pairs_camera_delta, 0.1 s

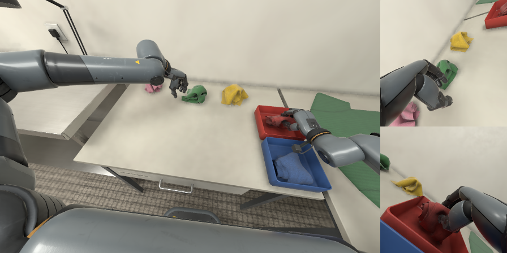R 425 -27 578, 0 -1 100, 1 -100 -1, 7, tips 19 40 121, 25 64 125, 6 64 125, -13 57 122. L -52 -162 607, 0 62 79, -62 62 -49, 34, tips 17 -22 124, 26 -72 125, 6 -72 125, -15 -73 121. Base. Head 6 52. Camera 1313, 0 -62 -79

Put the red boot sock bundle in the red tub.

R: position x=+0 y=+3 z=+2 rotation rx=-2.9 ry=+0.0 rz=+0.1 grip=-7 thumb thumb_x=+3 thumb_y=+27 thumb_z=-13 index index_x=-2 index_y=-23 index_z=-9 middle middle_x=+0 middle_y=-14 middle_z=-6 ring ring_x=+0 ring_y=-2 ring_z=-1 | L: grip=+1 thumb thumb_x=+0 thumb_y=+0 thumb_z=+0 index index_x=+0 index_y=+0 index_z=+0 middle middle_x=+0 middle_y=+0 middle_z=+0 ring ring_x=+0 ring_y=+0 ring_z=+0 | base forward=+0 left=+0 turn_left=+0.0 | head pan=-0.1 tilt=+0.0
